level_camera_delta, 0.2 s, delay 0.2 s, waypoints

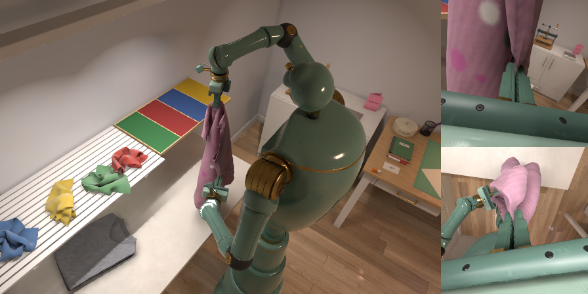R 44 759 1006, 0 100 -1, 26 1 97, 3. L 84 1133 935, 20 9 98, 98 0 -20, 2. Base. Camera 2302, 5 70 71, 100 -8 0

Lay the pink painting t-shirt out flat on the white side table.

R503500508500505500501 L500495499499500500498 B500500500
